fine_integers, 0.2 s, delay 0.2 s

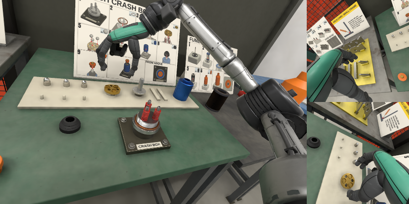R 611 -278 100, 0 0 -100, 59 81 -1, 64, tips 15 7 124, 24 86 125, 6 86 125, -10 40 66, -22 39 59. L 469 84 285, 0 0 -100, -100 0 0, 96, tips 15 12 123, 21 -106 124, 4 -106 125, -13 -107 122, -28 -104 102. Base. Head -42 14. Camera 255 -62 267, 56 -65 -51, -61 -74 27
61107,-27800,9953,-9694,-29846,78,6409,1479,725,12414,2396,8645,12546,614,8624,12495,-1017,4044,6566,-2173,3925,5938,46862,8350,28537,-22210,22212,-2,9600,1505,1199,12309,2111,-10567,12423,397,-10620,12530,-1255,-10690,12154,-2815,-10437,10222,0,0,0,-7324,2433

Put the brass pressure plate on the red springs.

62183,-27901,5335,-9505,-29981,46,6387,1484,722,12415,2393,8664,12545,610,8663,12494,-1015,4043,6552,-2155,3927,5943,46903,8336,28501,-22216,22216,4,9600,1505,1199,12309,2111,-10567,12423,396,-10620,12530,-1255,-10690,12154,-2815,-10437,10222,10,-3,0,-7322,2433
